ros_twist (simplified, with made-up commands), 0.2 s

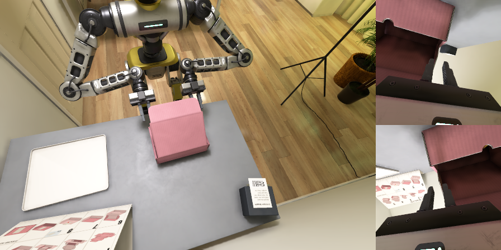R 383 -116 140, 93 -1 -38, 2 100 3, 22. L 387 125 140, 93 0 -38, -1 100 -3, 22. Base. Camera 799 -104 801, -44 20 -87, 31 95 6

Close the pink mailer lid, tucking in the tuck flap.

right_twist: {linear: {x: 0.009, y: -0.015, z: 0.004}, angular: {x: 0.03, y: 0.05, z: 0.00}}
right_gripper: {position: 0.022}
left_twist: {linear: {x: 0.002, y: 0.013, z: 0.000}, angular: {x: 0.03, y: 0.00, z: -0.04}}
left_gripper: {position: 0.022}
cmd_vel: {linear: {x: 0.000, y: 0.000}, angular: {z: 0.00}}
